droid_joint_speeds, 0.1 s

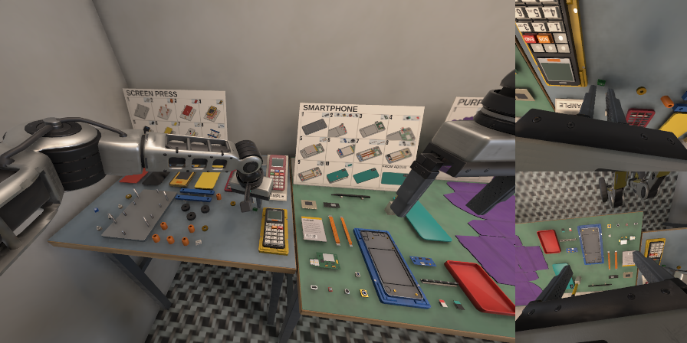R joints 104 73 -70 129 -64 113 -118, 289 -277 250, 0 0 -100, 0 100 0, 110. L joints 92 12 -108 83 83 -64 53, 506 -7 30, 23 -9 -97, 36 93 0, 19. Torso joints 405. Base. Camera 127 -3 442, 80 -3 -60, -3 -100 0

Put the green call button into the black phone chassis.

[0.00, 0.00, 0.00, 0.00, 0.00, 0.00, 0.01, 0.00, 0.02, 0.10, -0.07, 0.30, -0.31, 0.18, 0.31, 0.82, 0.000, 0.000, 0.000, 0.00]
